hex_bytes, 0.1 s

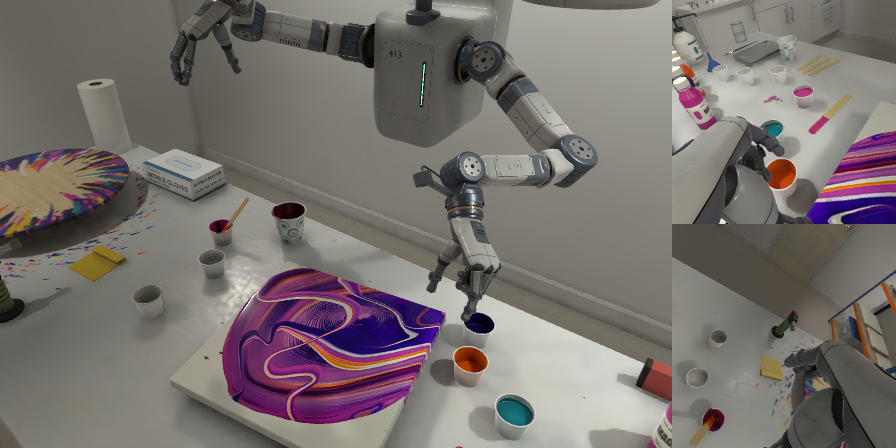R -263 276 988, 0 100 0, -79 0 -61, 96, tips 15 -12 123, 21 106 124, 4 106 125, -13 107 122, -28 104 102. L 178 549 598, -37 89 -27, -48 6 87, 47, tips 15 -4 124, 15 -89 126, 6 -43 74, -10 -40 66, -22 -39 59. Camera 683, -1 55 83, 100 2 0

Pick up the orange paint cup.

8008008008008008000008008008008008008008008008008008008008008008007A472986380E7E4790838800800800800800800800800800800800800800800800
